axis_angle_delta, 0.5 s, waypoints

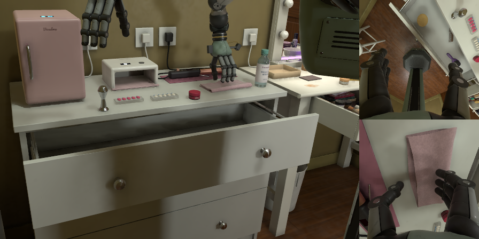R 420 -624 226, -16 12 -98, -72 66 20, 68, tips 0 -43 145, 23 43 146, 0 43 147, -23 43 146. L 561 -3 473, 0 0 -100, 0 -100 0, 126, tips 0 76 145, 23 -74 147, 0 -74 147, -23 -74 147. Camera 116 753 624, 30 -87 -39, -94 -34 4

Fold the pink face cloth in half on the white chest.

right position: -0.1 0.2 1.4; rotation: -0.67 -0.64 -0.38 2.6; gripper: 7.2; thumb: 0.0 -0.2 0.0; index: 0.0 0.1 0.0; middle: 0.0 0.2 0.0; ring: 0.0 0.2 0.0
left position: 0.0 0.0 0.0; rotation: -0.72 -0.69 0.04 0.1
